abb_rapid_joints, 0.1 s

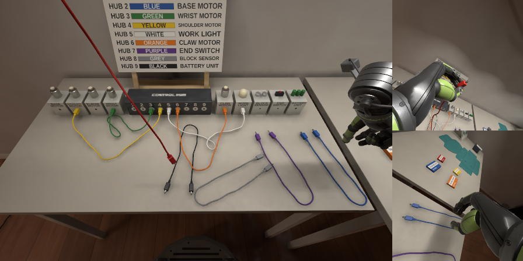R joints 122 71 -129 120 -112 104 -44, 384 -428 145, 3 0 -100, -1 -100 0, 23, tips 15 28 125, 24 66 126, 6 65 126, -10 41 66, -21 39 60. L joints 147 69 -84 111 -81 65 -69, 389 201 631, 43 -86 -27, -90 -44 -1, 5, tips 16 -39 123, 23 -61 125, 6 -58 124, -10 -43 56, -22 -42 50. Torso joints 388. Base. Head 0 52. Camera 96 0 550, 62 0 -79, 0 -100 0
T_ROB_R: MoveAbsJ [122.5,70.9,-129.0,120.3,-111.9,103.7,-44.1], vmax, fine, tool0;
T_ROB_R: g_MoveTo 22.5;
T_ROB_R: Set_thumb [14.6,27.9,124.5];
T_ROB_R: Set_index [23.5,65.5,125.6];
T_ROB_R: Set_middle [5.9,65.4,125.8];
T_ROB_R: Set_ring [-9.7,40.6,66.2];
T_ROB_R: Set_little [-21.0,38.9,59.9];
T_ROB_L: MoveAbsJ [147.1,68.8,-83.6,111.0,-81.0,65.3,-68.8], vmax, fine, tool0;
T_ROB_L: g_MoveTo 5.3;
T_ROB_L: Set_thumb [15.6,-39.1,122.8];
T_ROB_L: Set_index [23.1,-60.9,125.1];
T_ROB_L: Set_middle [6.3,-57.9,124.1];
T_ROB_L: Set_ring [-10.0,-43.1,55.8];
T_ROB_L: Set_little [-21.9,-42.0,50.5];
Set_torso [388.4];
Set_base [0.0,0.0,0.0];
Set_head [0.0,51.9];

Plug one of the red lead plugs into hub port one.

T_ROB_R: MoveAbsJ [122.4,70.9,-129.0,120.3,-112.0,103.6,-44.0], vmax, fine, tool0;
T_ROB_R: g_MoveTo 22.4;
T_ROB_R: Set_thumb [14.7,27.6,124.8];
T_ROB_R: Set_index [23.4,66.0,125.7];
T_ROB_R: Set_middle [5.9,65.3,124.9];
T_ROB_R: Set_ring [-9.8,40.8,65.7];
T_ROB_R: Set_little [-20.8,38.9,60.0];
T_ROB_L: MoveAbsJ [148.7,65.6,-83.4,106.2,-79.7,67.2,-70.1], vmax, fine, tool0;
T_ROB_L: g_MoveTo 0.0;
T_ROB_L: Set_thumb [17.7,-60.6,113.2];
T_ROB_L: Set_index [21.5,-47.6,120.3];
T_ROB_L: Set_middle [5.8,-47.3,118.8];
T_ROB_L: Set_ring [-10.3,-42.4,56.0];
T_ROB_L: Set_little [-21.4,-41.5,50.7];
Set_base [0.0,0.1,0.0];
